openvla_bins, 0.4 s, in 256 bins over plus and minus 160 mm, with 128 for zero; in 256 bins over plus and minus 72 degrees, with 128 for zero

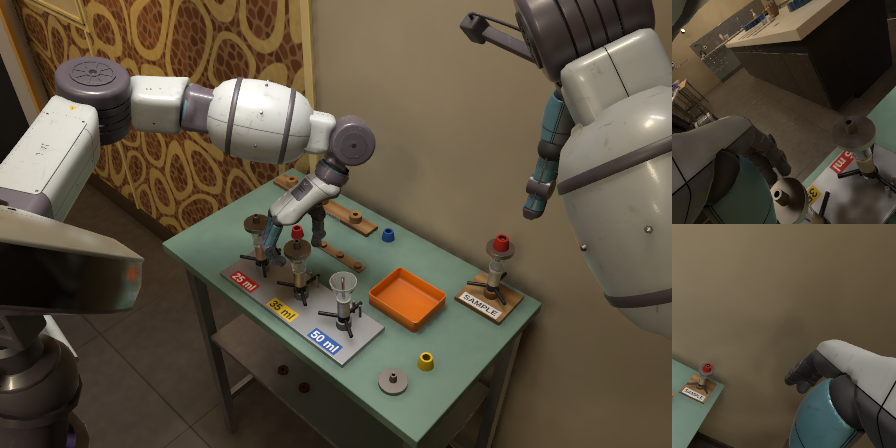R 269 -52 668, 2 77 63, 75 -43 50, 119, tips 21 -13 152, 30 130 154, 6 130 155. L -78 46 1176, 2 77 64, 86 -34 39, 65, tips 21 -15 153, 34 -100 155, 9 -101 155. Base. Camera 934, -2 -77 -63

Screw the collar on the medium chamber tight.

128 128 128 128 128 128 255 128 128 128 128 128 128 128 128 128 128 128 129 127 65 76 140 128 128 128 128 128 128 128 128 128 128 128 128
